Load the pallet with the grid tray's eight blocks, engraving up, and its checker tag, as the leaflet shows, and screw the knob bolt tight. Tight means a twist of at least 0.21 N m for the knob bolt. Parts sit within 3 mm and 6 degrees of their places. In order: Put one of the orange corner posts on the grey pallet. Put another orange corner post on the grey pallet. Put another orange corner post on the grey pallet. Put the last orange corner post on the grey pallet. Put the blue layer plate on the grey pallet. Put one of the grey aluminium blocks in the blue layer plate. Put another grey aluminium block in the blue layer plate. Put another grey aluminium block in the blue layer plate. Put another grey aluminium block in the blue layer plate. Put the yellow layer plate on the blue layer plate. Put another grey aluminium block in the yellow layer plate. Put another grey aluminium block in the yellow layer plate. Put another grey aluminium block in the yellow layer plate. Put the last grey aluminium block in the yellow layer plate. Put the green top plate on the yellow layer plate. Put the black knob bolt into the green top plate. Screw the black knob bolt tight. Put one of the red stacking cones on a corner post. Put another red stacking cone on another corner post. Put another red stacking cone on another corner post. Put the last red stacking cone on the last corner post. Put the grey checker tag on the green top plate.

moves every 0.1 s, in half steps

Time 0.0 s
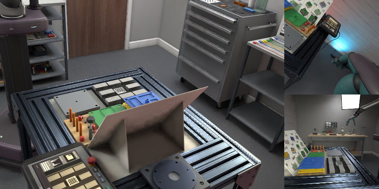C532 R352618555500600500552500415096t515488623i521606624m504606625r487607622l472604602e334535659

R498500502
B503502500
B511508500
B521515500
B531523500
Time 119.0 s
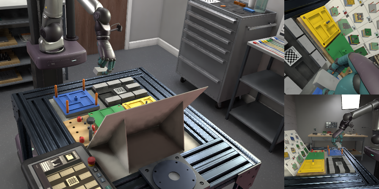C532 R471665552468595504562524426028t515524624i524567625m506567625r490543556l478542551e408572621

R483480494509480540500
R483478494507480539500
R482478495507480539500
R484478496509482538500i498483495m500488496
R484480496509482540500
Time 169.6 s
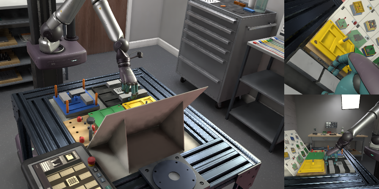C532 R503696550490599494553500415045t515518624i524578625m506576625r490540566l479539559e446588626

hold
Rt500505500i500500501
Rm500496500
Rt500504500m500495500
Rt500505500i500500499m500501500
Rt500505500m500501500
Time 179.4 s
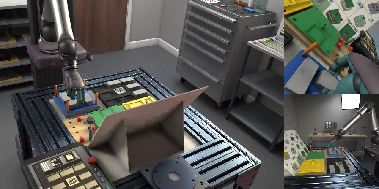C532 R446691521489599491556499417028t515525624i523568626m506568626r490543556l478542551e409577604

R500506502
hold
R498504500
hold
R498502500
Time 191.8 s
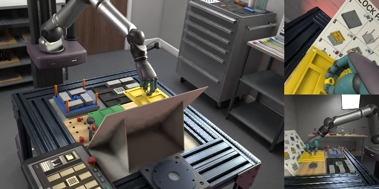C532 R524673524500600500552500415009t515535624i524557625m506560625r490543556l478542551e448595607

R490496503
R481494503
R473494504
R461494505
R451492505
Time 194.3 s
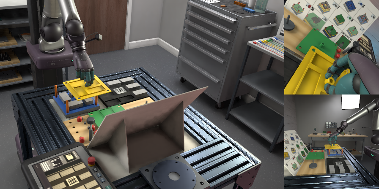C532 R455672531499600499549500413009t515535624i524557625m506560625r490543556l478542551e406572620

R449504505
R451502505
R457502506
R463500507
R471498506
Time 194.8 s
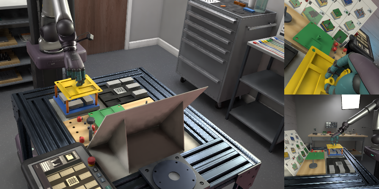C532 R446673532499600499549500413009t515535624i524557625m506560625r490543556l478542551e402571622

R479496505
R486498502m500489494
hold
R496498501
hold
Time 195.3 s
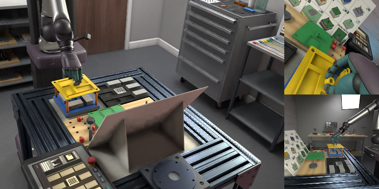C532 R444673532499600499549500413009t515535624i524557625m507560625r490543556l478542551e401571623

hold
hold
R498500500500502500500
hold
R498502500
R498504500498504500500
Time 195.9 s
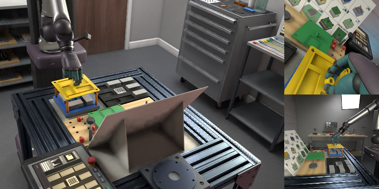C532 R444673532499600500548500412009t515535624i524557625m507560625r490543556l478542551e401571623

R498508500t502516495i498496499
R500508500498506500500
R500510500
R500508500500506500500
hold
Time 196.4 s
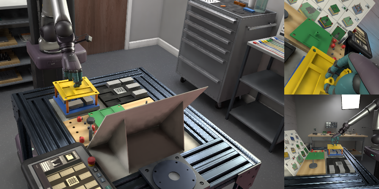C532 R444675532499600499545499411009t516535624i523558625m507560625r490543556l478542551e402571622

R500502500
hold
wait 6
Rt500516494
hold
hold
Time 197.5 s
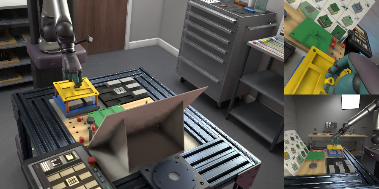C532 R444675532499600499544500410009t516535624i523558625m507560625r490543556l478542551e403571622

hold
R496498501500498498500
hold
R496498501500496498500
R496498501500494498500
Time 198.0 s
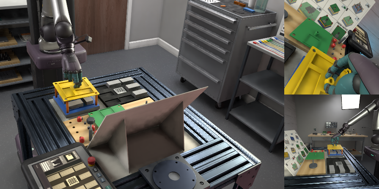C532 R444675532500600499545499411009t516535624i523558625m507560625r490543556l478542551e402571621

R496498499500494498500
R498498500500494498500
R498498500
R498498502502496498500
hold
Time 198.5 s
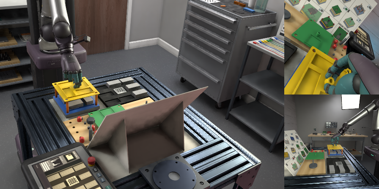C532 R444675532501600500548500412009t516535624i523558625m507560625r490543556l478542551e401571620

R496498501500496498500
hold
hold
R498498502500500500500
hold
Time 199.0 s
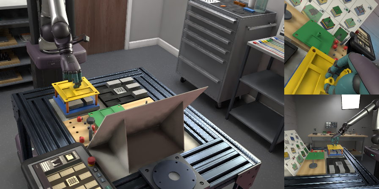C532 R444676532501600500550499413009t516535624i523558625m507560625r490543556l478542551e400571620

hold
Rt499515494
hold
hold
R498500500
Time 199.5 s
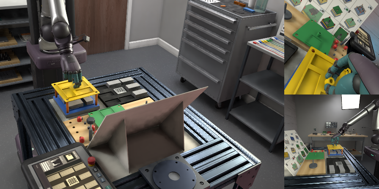C532 R444676532501600500549500413009t515535624i523558625m507560625r490543556l478542551e401571620

hold
R500502500
R500502502
R500504502
R500506502
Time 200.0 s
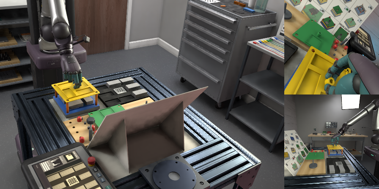C532 R444676532501600500549499413009t515534624i523558625m507560624r490543556l478542551e401572620

R498510502
R498512502
R498512502t501517495i500497499
R497512504
R497514504
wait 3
R498512502
R500510502
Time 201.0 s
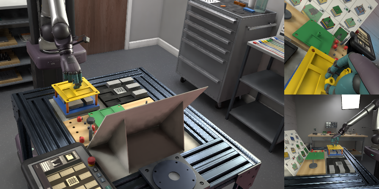C532 R444676532502600500549499413009t515535624i524557625m507560624r490543556l478542551e401572619

R500506502
R500502502
R499500504
R500498502500502500500
R500496502
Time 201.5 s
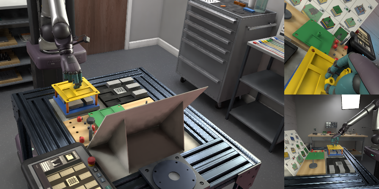C532 R444676532501600500549499413009t515535624i524557625m507560624r490543556l478542551e401572620

R500496502500504500500
R500496502500504500500
R500496502500506500500
hold
R498498502500504500500
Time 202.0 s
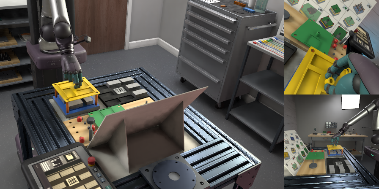C532 R444676532501600500546500411009t515535624i524558625m507560624r490543556l478542551e402571620

hold
hold
Rt502516494
hold
hold
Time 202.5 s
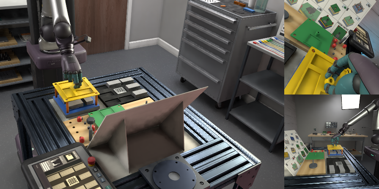C532 R444676532501600500546500411009t516535624i524558625m507560624r490543556l478542551e402571621

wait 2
R498500500
R498502500
R500504502500502500500
R500504502
R500506502
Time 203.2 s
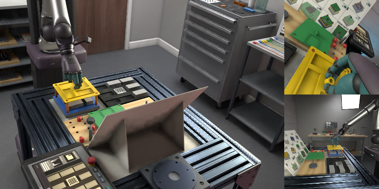C532 R444677532501600500545500411009t516535624i524558625m507560624r490543556l478542551e402572620

R498504502
R498504502
hold
hold
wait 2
R496498499
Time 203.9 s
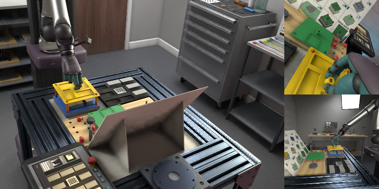C532 R444678532501600500545500411009t516536624i524558625m507560624r490543556l478542551e402572620

R496500499
hold
R496502501
R496504501
R496504499
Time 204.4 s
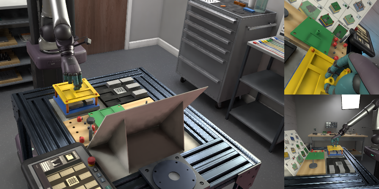C532 R444678532501600500545500411009t516535624i524558625m507560624r490543556l478542551e402572619

R496504499
R498504500
R498504500
R498504500
hold
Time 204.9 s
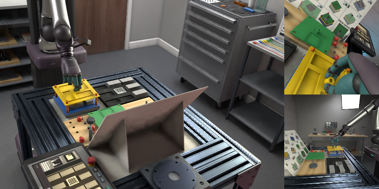C532 R444679532501600500545500411009t516535624i524558625m507560624r490543556l478542551e403572618

hold
hold
R498500502
R498502502
R498504502
R500506502
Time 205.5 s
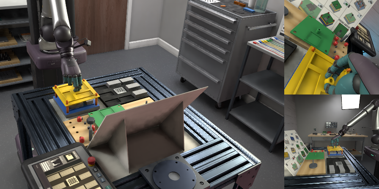C532 R444680532501600500545500411009t516535624i524558625m507560624r490543556l478542551e403572618

R499508504
R497512504
R498514502
R496516501
R498514502
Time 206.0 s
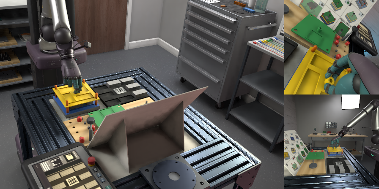C532 R444682532501600500545500411009t516535624i524558625m507560624r490543556l478542551e403573616

R498512502
R498510502
R498510502
R498508500
R498508500
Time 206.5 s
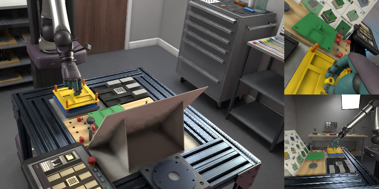C532 R444685532501600500545500411009t516535624i524558625m507560624r490543556l478542551e403573614

hold
R500504500
hold
R500500502
hold
R498500502
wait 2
R498500502500498500500t500512496i499497499m499491496
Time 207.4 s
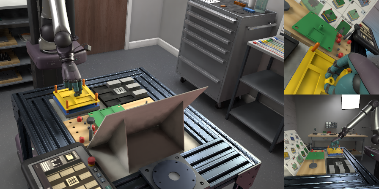C532 R444686532501600500545500411009t516535624i524558625m507560624r490543556l478542551e404573613

Rt500504499i500499500m500497499
Rt500499500i500501500m500501500
Rt500497500i500503500m500503500
Rt500495500i500505500m500505500
Rt500483500i501518500m500517500r500500503l500498504
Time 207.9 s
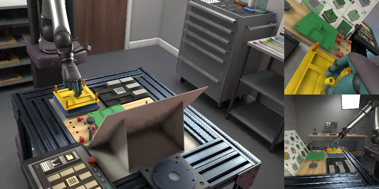C532 R444686532501600500546500411015t515532624i524561625m507563625r490543556l478542551e403573613

Ri500518499m500517500r500499504l500499503
Rt500489500i499512500m500510500r500498507l501498506
Ri499503500m500501500r500499504l500500503
Rr500500504l500500503
Rr500500502l500500502
Rr500500502
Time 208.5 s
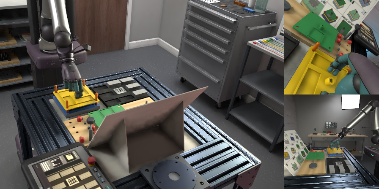C532 R444686532501600500546500411044t515517624i524576625m507576625r490541564l478540558e403573613

Rr500500502
Rr500500502l500500501
hold
Rr500499501
Rl501499501
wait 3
R498496502
R498492502
R498484502
R498474500
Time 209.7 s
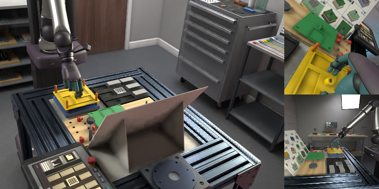C532 R444685532501600500546500411044t515517624i524576625m507576625r490540566l479539560e403573614

R498466500
R501460504
R508460515
R518464529
R531470541500498500500
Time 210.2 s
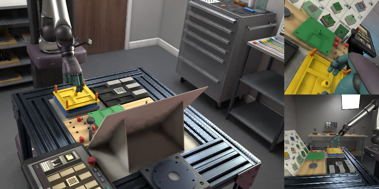C532 R445678533501600500546499411044t515517624i524576625m507576625r490540566l479539560e402572620

R543480555500496500500
R553488564500496500500
R559496571500496500500
R563498572500496500500
R563500572500494500500
